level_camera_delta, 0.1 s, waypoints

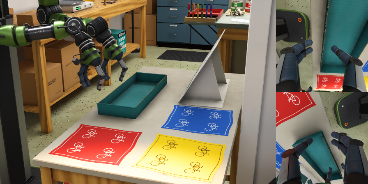R -188 489 1462, 1 100 0, -79 1 61, 49, tips 0 -34 145, 12 32 147, -12 33 146. L -116 517 1653, 0 100 0, 94 0 -34, 49, tips 0 34 145, 12 -33 147, -12 -33 147. Base. Camera 621, 0 34 94, 100 1 0

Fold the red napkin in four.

R503500513500469502501t500500500i500500500m500500500 L497478509500498500501t500500500i500500500m500499500 B500500500
